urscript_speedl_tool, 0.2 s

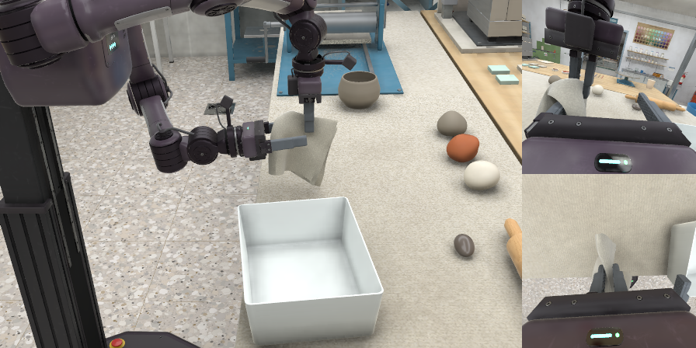R 82 549 1233, 0 100 1, -1 1 -100, 13. L 57 540 1175, 100 -8 3, 2 -13 -99, 108. Camera 721, -2 48 88, 100 5 0

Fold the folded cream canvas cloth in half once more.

speedl(in_tool([0.000, 0.002, 0.000, -0.01, 0.01, 0.00]), a=5) # right
rq_move(229) # right
speedl(in_tool([0.000, 0.000, 0.000, 0.00, 0.00, 0.00]), a=5) # left
rq_move(3) # left
